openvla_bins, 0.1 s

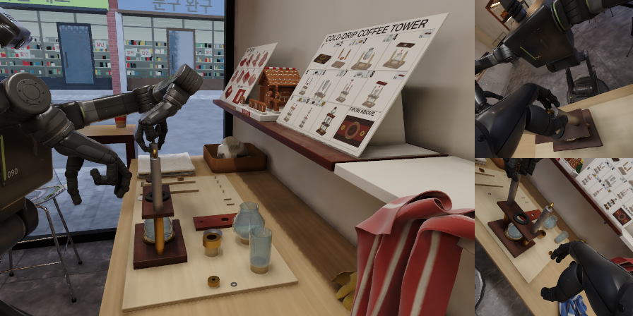R -279 72 636, -2 96 28, 82 -14 55, 63, tips 15 8 125, 24 85 126, 6 86 126, -10 40 66, -22 39 59. L -248 -32 937, -2 96 27, 87 -12 48, 20, tips 29 -30 124, 25 -68 126, 5 -62 123, -10 -41 57, -22 -41 51. Base. Camera 1281, 2 -96 -27

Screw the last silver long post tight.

128 128 128 128 128 128 167 128 128 128 128 128 128 128 128 128 128 128 128 128 128 128 128 128 128 128 128 128 85 125 127 128 128 129 128 128 128 128 128 127 131 128 129 132 128 128 128
